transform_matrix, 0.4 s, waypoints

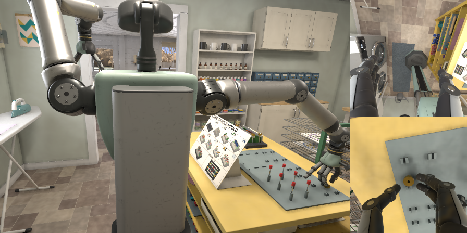R 50 -894 885, 1 1 -100, 8 100 1, 34, tips 0 -27 145, 23 25 147, 0 25 147, -23 102 129. L 506 224 1361, 0 0 -100, 0 -100 0, 126, tips 0 76 145, 23 -74 147, 0 -74 147, -23 -74 147. Base. Camera -642 53 1432, 94 -24 -26, -24 -97 3
right matrix: -0.997 0.080 0.006 0.050 0.080 0.997 0.011 -0.894 -0.005 0.011 -1.000 0.885; gripper: 0.034; thumb: 0.000 -0.027 0.145; index: 0.023 0.025 0.147; middle: 0.000 0.025 0.147; ring: -0.023 0.102 0.129
left matrix: 1.000 0.000 0.000 0.506 0.000 -1.000 0.001 0.224 0.000 -0.001 -1.000 1.361; gripper: 0.126; thumb: 0.000 0.076 0.145; index: 0.023 -0.074 0.147; middle: 0.000 -0.074 0.147; ring: -0.023 -0.074 0.147
base: 0.000 0.000 0.000

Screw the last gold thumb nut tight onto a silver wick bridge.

right matrix: -0.997 0.082 0.013 0.052 0.082 0.997 0.008 -0.894 -0.012 0.009 -1.000 0.865; gripper: 0.035; thumb: 0.000 -0.028 0.145; ring: -0.023 0.102 0.130
left matrix: 1.000 0.000 -0.001 0.506 0.000 -1.000 0.002 0.224 -0.001 -0.002 -1.000 1.361
